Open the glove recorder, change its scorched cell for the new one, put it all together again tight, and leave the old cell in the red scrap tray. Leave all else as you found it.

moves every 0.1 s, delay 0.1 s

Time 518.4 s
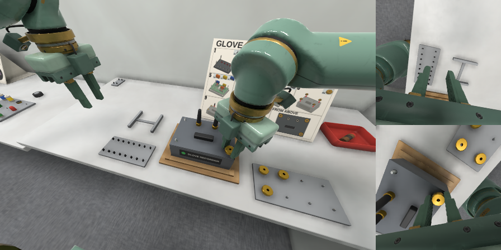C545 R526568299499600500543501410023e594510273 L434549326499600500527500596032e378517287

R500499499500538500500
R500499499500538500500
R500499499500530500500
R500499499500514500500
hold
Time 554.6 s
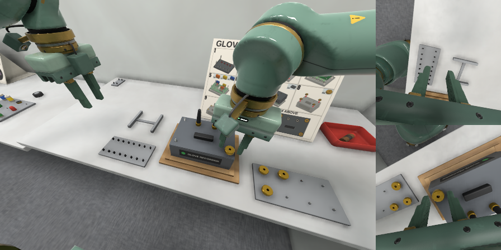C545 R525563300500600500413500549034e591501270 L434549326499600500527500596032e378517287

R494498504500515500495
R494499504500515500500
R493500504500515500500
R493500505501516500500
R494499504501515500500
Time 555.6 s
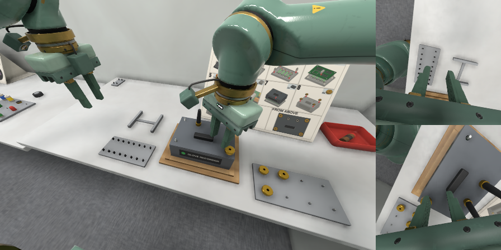C545 R519562305501600500452501588032e584502274 L434549326499600500527500596032e378517287

R494499504501515500495
R494500504501515500500
R493500504500515500500
R493500504500515500500
R494499504500515500500
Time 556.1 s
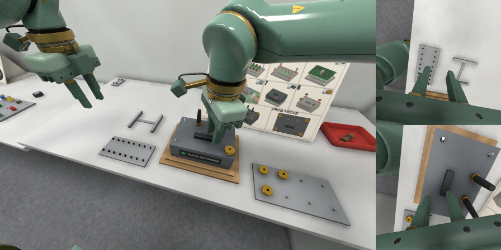C545 R515562307501600500483501598030e580502276 L434549326499600500527500596032e378517287

R494499504500515500500
R494499504500515500503
R494499504501515500500
R494501504501515500495
R495506503500513500500
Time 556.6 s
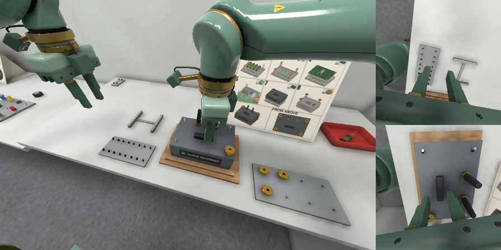C545 R512562310501600500512500599031e576503278 L434549326499600500527500596032e378517287

R497510502500510500500
R498513501501507500500
R499513499
R500507499500501501500
R500501500
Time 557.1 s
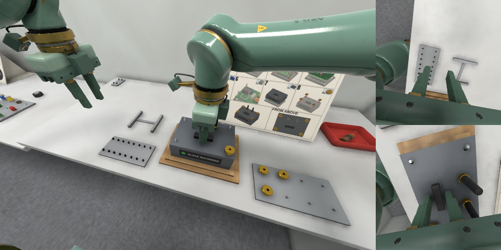C545 R511568311501600500526500597028e575506280 L434549326499600500527500596032e378517287

R500500499500500500500
hold
hold
R500499500
R500499500500500500492
hold
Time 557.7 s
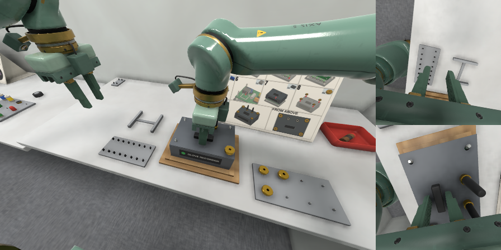C545 R511568311501600500526500596028e575506280 L434549326499600500527500596032e378517287

hold
R500499499500500500492
hold
R500499499500500500493
hold
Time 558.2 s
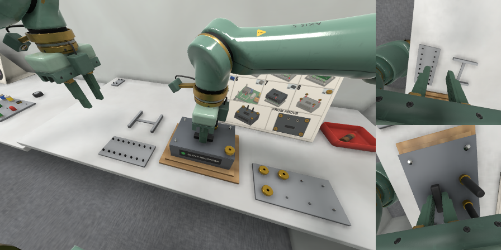C545 R511568311501600500526500596015e575506280 L434549326499600500527500596032e378517287

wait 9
R499499500
hold
hold
hold
hold
hold
hold
hold
R500500500
hold
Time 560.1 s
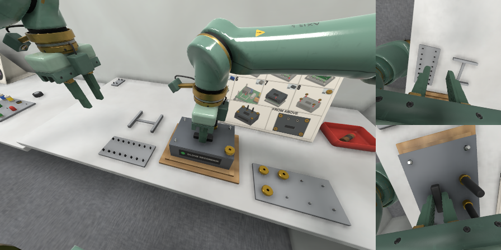C545 R510568311501600499526501596015e575506280 L434549326499600500527500596032e378517287

R500500499
R500501499
hold
hold
R500502499
hold
R500503499
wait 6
R500502499
R500501499500500500521
hold
hold
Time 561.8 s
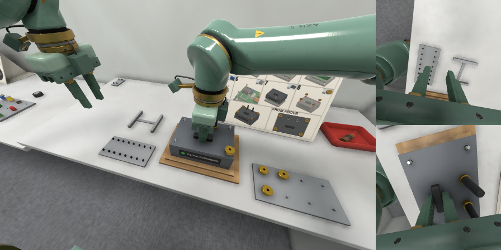C545 R510569311501600499526500596036e575507280 L434549326499600500527500596032e378517287

hold
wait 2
R500493500
R501486499
R503484497500497500500
R506486495500493500500
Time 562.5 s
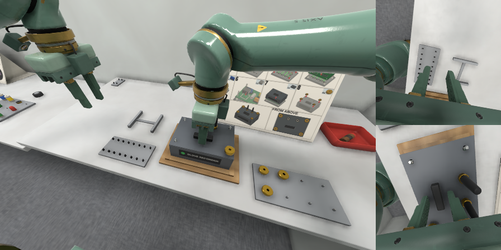C545 R511566311501600499526500596036e575505279 L434549326499600500527500596032e378517287

R510492492500490500500
R513497489500488500500
R515500488500487500500
R515500488500486500504
R514499488500486500500
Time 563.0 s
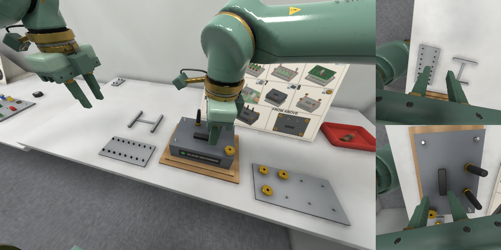C545 R516563307500600500507500600036e582503276 L434549326500600500527500596032e378517287

R514499488500487500500
R514500489499487499497
R514500489499487499500
R511500491500490500500
R508499493500493500500
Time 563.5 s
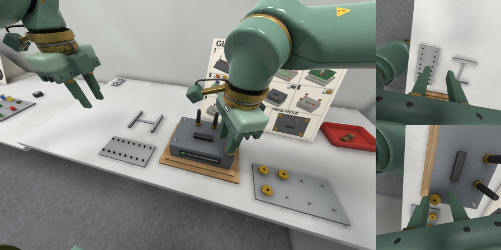C545 R525563300501600500479500598037e591502271 L433549326500600500527500596032e378517287

hold
hold
R500500499500500500500
hold
hold
